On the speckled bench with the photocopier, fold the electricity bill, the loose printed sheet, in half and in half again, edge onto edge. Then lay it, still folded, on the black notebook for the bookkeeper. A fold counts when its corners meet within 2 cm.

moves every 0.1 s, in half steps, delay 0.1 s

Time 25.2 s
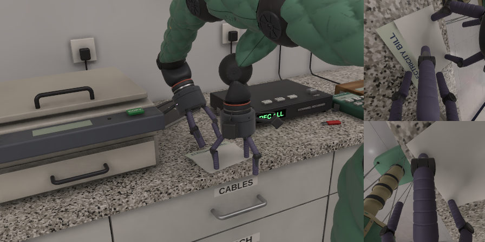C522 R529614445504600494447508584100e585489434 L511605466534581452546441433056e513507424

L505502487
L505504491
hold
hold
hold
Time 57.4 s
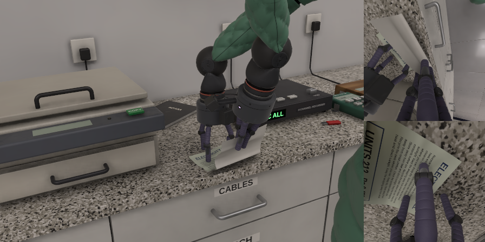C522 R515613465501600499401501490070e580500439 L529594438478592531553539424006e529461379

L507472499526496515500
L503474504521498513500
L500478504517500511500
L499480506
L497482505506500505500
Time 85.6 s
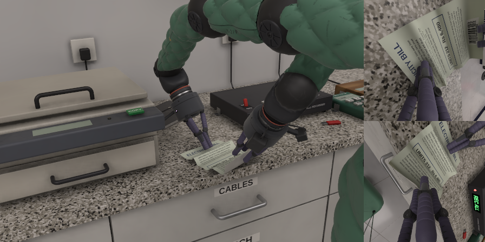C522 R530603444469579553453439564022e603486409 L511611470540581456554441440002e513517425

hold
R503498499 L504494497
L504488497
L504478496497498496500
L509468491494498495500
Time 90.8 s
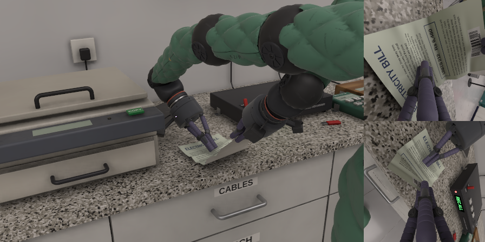C522 R528596447464570561458429557005e602482410 L514610468553568450549427453002e514531426

R506514492
hold
hold
hold
R503496499500500500515
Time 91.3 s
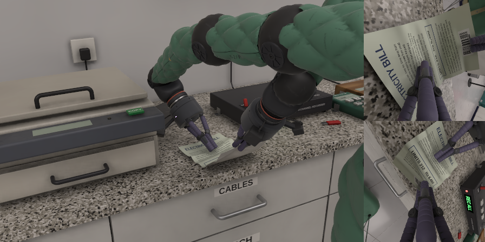C522 R529599446468576556454436562005e601482411 L514610468554568450549427453002e514531426

hold
hold
hold
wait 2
R503496499500500500504
R504492496
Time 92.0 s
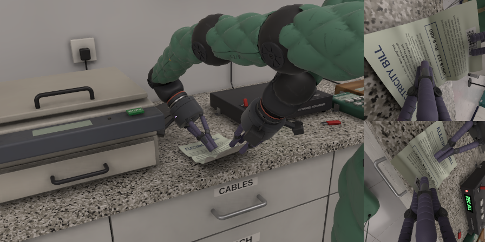C522 R529599446468576556454436562022e601482411 L514610468554568450549427453002e514531426

R507488490500500500509
R513478484498500499500
R515474479496500498506
R521478477488500494500 L504500496501500503500
R524492474479498487500 L504500496504500504500
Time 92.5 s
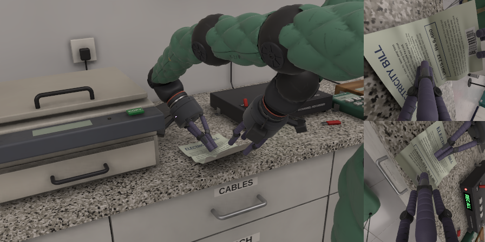C522 R531596444468577555454437562037e603478410 L514610468554568450549427453002e514531426

R528506471469498482500 L504500496507500508500
R529516474463498479503 L504502496509500509500
R524524479458498477500 L504502497510500512500
R518528487457498474500 L504502497512500513500
R508532497457498474500 L504500497512500513500
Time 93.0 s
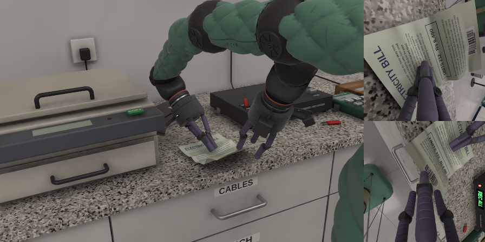C522 R535598439479591535446459573040e600472417 L514610468550573453553432450002e512522425

R499536506457498474500 L504500496512500513500
R493536514457498474500 L504500497510500512500
R488536519459498475500 L504500497507500508500
R481530524463500479500 L504500497
R477526529471500483500
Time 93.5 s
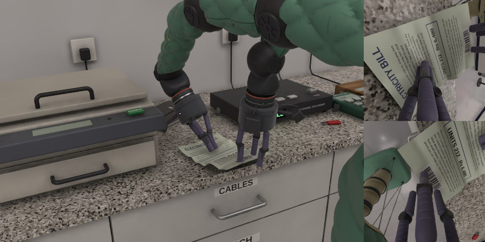C522 R534606441496600507441492580040e590477430 L514611467545579458557439445002e511513423

R477518529479500487500
R481512524487498491500
R488506514491500495500
hold
hold
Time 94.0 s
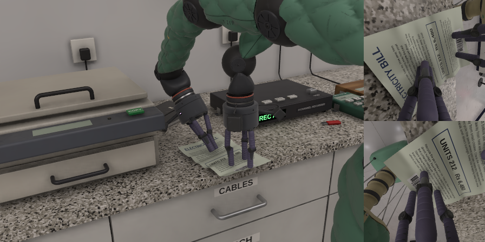C522 R530609446504600494441507580040e586485435 L514611467544579459558439445002e511513423

hold
hold
R505490498
R508482497
R512468495501500503500
R515454496499500506496
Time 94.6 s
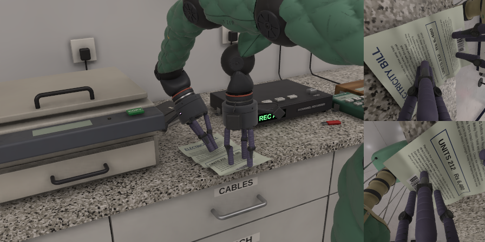C522 R531608446504600494441507580040e587483435 L514611467544579458558439445002e511513423

R518434505496500516493 L504500496
R521420520492500525490 L508500493
R530420542489500530500 L511500488
R536430563489500530493 L515500483
R542452586489500526500 L516500481
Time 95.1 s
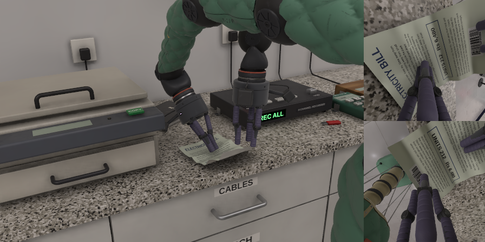C522 R535594451488599489440502580023e601471438 L515611466544580459558440445002e511511423

R541472601489500521490 L517500480
R522496607495496520500 L513500482
R494510605501492521492 L512500486
R460526596509488522500 L509500491
R436536586514484525494
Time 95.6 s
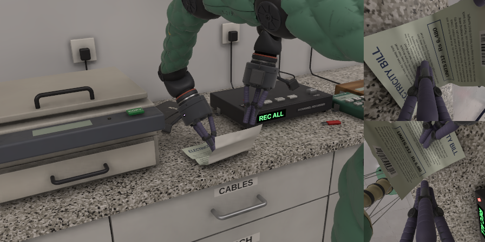C522 R537593472474595485438495578005e609475449 L517611464544580459558440445002e510508422

R425548568515486523500
R429556547513488518500 L504500496
R442560522
R457558505
R473552495503500504500
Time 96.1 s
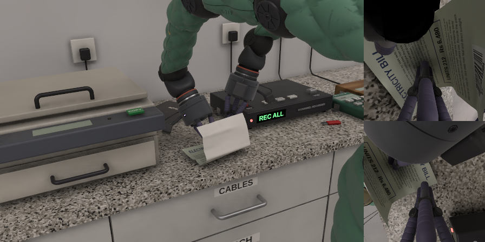C522 R524604481465593490433483572002e602489453 L517611464544580459558440445002e510508422

R488542494501500503500
R496532496
R501524498
R502518496
R503510499
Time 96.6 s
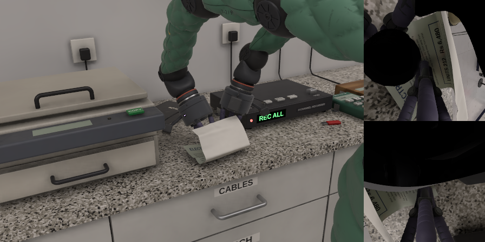C522 R522611481464593490433482572002e600495454 L517611463544580459558440445002e510508422

L504494496501500503500
R503506499 L502486496503502504510
L501466494505504507505
L496446494511508510513
L494420490519512516500
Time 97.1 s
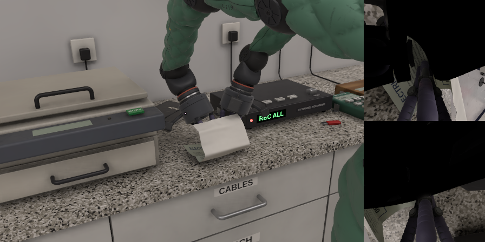C522 R522611481464593490433482572002e600495454 L516607463541582460559443443003e510502420

L491400487525518522524
L491388482529520526500
L493386479531520527530
L502404470533516528500
L514426464532512530513
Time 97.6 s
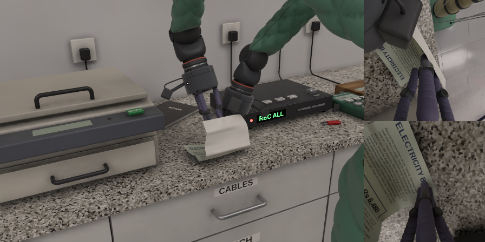C522 R522611481464593490433481572002e599495454 L515587459522594474558466426034e514474408

L527452455535506529500
L536470451537504530505
L540480448539502529500e524418425
L542484447539500529505
L543488450537500528500
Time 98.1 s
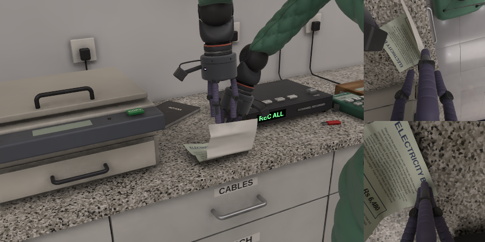C522 R522611481464593490433481572002e600495454 L520580450500600499560499420049e519454391

L546490449536500527506
L544498453533500523500e532476451
L540506455531500522500e532492454
L540516457531500522506e536510455
L540524457531500522500e540528455
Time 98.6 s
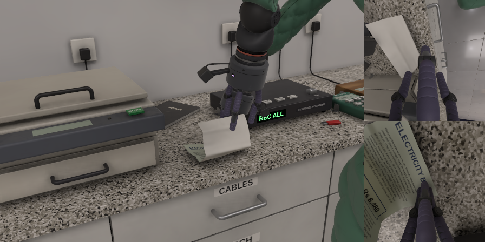C522 R522611481464593490433481572002e599495454 L528581440483596522557528423061e526449380

L541528458531500522506e543536455
L542532456533500523500e545548460
L543534455537500525500e545556469
L541530458533500523500
L534522468527502518500
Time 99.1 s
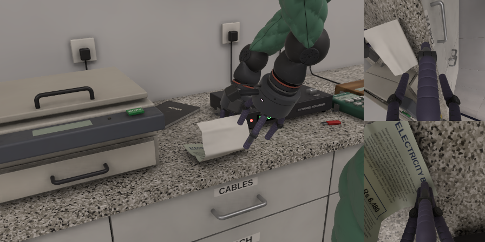C522 R522611481464593490433481572002e599495454 L536588431467584543550554432067e535458372

L523512480517502511500
L513506488509500505503
L506500496504500502500
hold
L503498499
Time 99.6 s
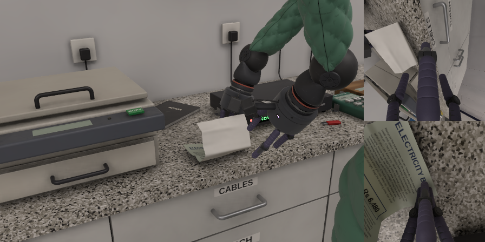C522 R522611481464593490433481572002e599495454 L538589429464579550547562437067e537461372

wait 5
L500498500
hold
hold
L502498501
hold
hold
hold
L495488509496500496500
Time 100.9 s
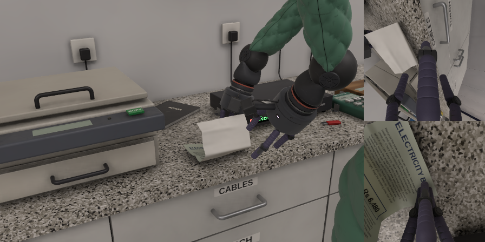C522 R522611481464593490433481572002e599495454 L538590429464579549547561437070e537462372

L488480519488500492497
L475464537480500486500
L468454549471500481496
L465448556469500478500
L467448557468500475500
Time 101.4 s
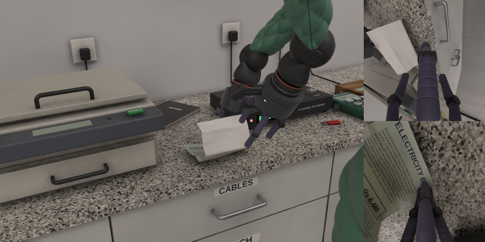C522 R522611481463593490433481572002e599495454 L533583436471588538552547429067e533454374

L468454554470500476500
L469462552471500477500
L469472547471500478500
L469480547468500475500
L470486545466500474497
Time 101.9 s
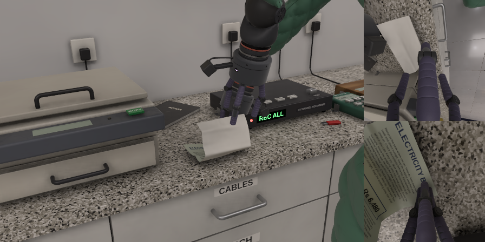C522 R522611481464593490433481572002e599495454 L526577446486598517558522422066e525448383

L472490546464500473500
L474490547463500470496
L473490549463500470500
L473490549463500470500
L472494546463502470500
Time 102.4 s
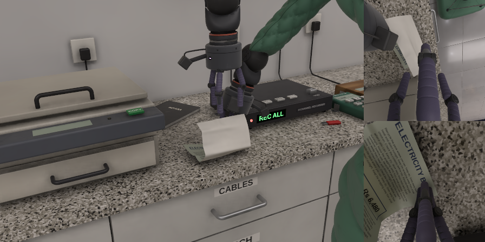C522 R522611481464593490433481572002e600495454 L520575456506599492560490420062e520456395

L474500543463502472500
L475510541463500472500
L478520538463500472500
L478524538464500473500
L480526535466500474500
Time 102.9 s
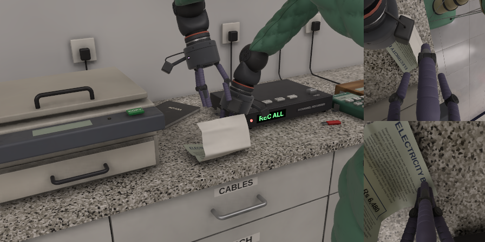C522 R522611481464593490433481572002e600495454 L514577465525591466554458427062e515476412

L483522529471500478500
L489516521477500484500
L495508511485500490500
L498502504
hold
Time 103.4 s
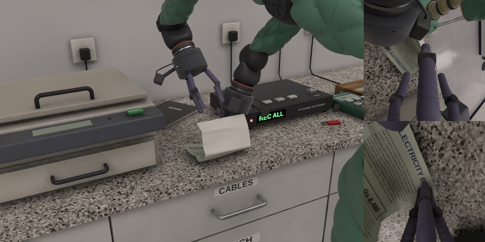C522 R522611481464593490433481572002e600495454 L512581469535581453548441435062e515495422

hold
hold
L509502496498504499497
L516506490496508498491
L527514482493512496500
L534518477491516495484
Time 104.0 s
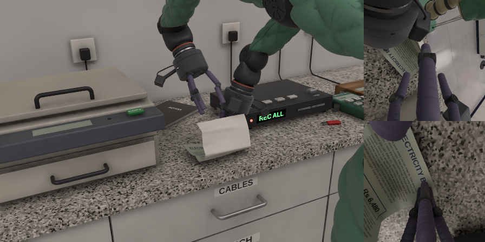C522 R522611481464593490433481572002e600495454 L513582468535579450545439435062e516496422

L535524475493516496500
L530526477495514497483
L523526480
L516524486498504499482
L511518492
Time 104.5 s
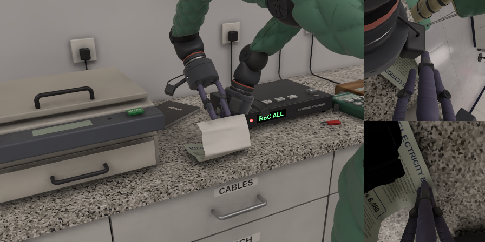C522 R522611481464593490433481572002e600495454 L519587464532577444538436434028e517497424

L504512497500502500486
hold
L502502501
hold
L503498499
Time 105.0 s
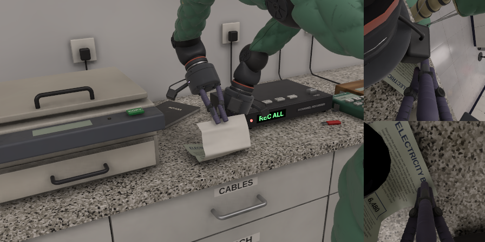C522 R522611481464593490433481572002e600495454 L519589464532577444538436433014e517498424

hold
L501496498500500500493
L501498498
hold
L504498497
L504498497
hold
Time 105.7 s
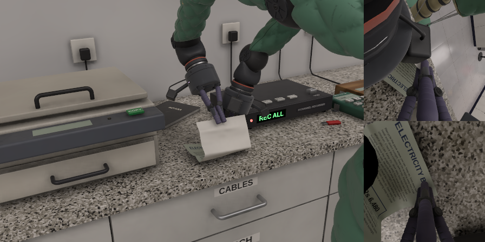C522 R522611481464593490433481572002e600495454 L519590464532577444538436433005e517498424

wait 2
L499500502500498500500
L496504507502496501500
L489510512504494502500
L483518520504492502500
L476524526505490503500
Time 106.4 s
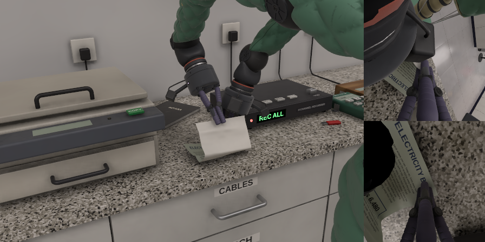C522 R522611481464593490433481572002e600495454 L518591465532577445539436433005e517500425

L475532528505488503500
L476536526506486505500
L479540523506486505500
L484542519506486505500
L487542513505486503500
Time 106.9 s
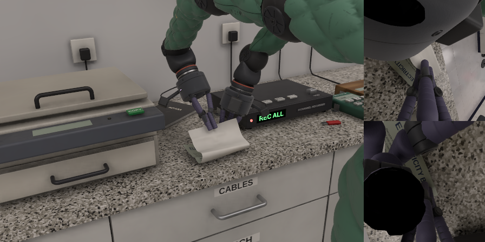C522 R522611481464593490433481572002e600495454 L513598471535580451546440435005e516510426

L491538509505488503500
L493530505
L498520504503496504500
hold
hold
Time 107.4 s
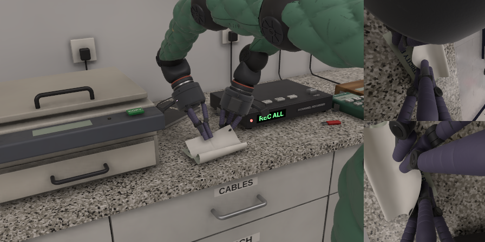C522 R522611481464593490433481572002e600495454 L511605473537582455551442437005e515515426

hold
hold
L501502498502496501500
L499506497502492501500
L498514495504488502500
L498518495504486504500
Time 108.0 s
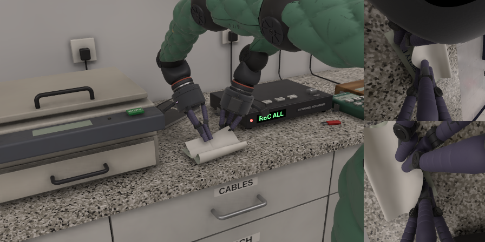C522 R522611481464593490433481572002e600495454 L510606473537582457554443438005e514514426

L500518496504488504500
L501516498
L503512499502496501500
L503508499
R504502497
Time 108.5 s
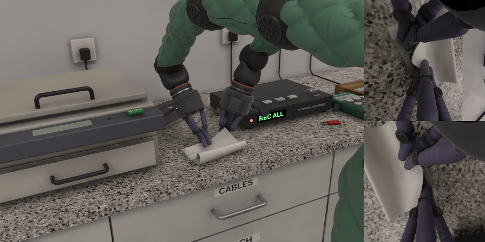C522 R522611481464593490433481572002e600495454 L510610472538584461558445440005e513514425

R502500501
R504492506
R507484513
R516470522
R525458526501500498510
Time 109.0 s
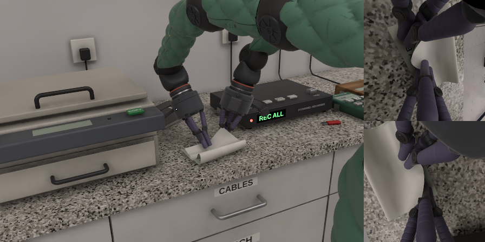C522 R522611482464593490433482572002e600494455 L510610473539584461558445440005e512514425

R538452522502502492505
R548454511504506484511
R557456498505510473500
R562460484506512465517
R565462474507514459500 L502500496
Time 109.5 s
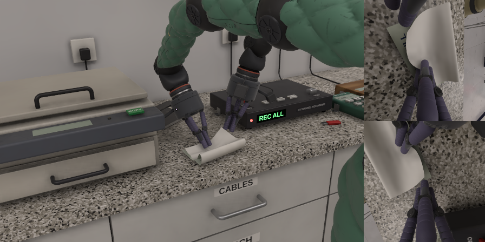C522 R530602485472596493434486574016e604486453 L510610473539584461558445440005e512514425

R565464470508516457509
R553468457508514462500
R536472442506512470508
R504480421504506479500
R475488407502504487503
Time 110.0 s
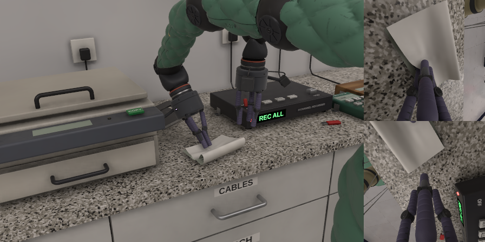C522 R541596478496600499440499580036e602478446 L510610473539584461558445440005e512514425

R444496407
R424504415
R422514432
R432520448
R455522466
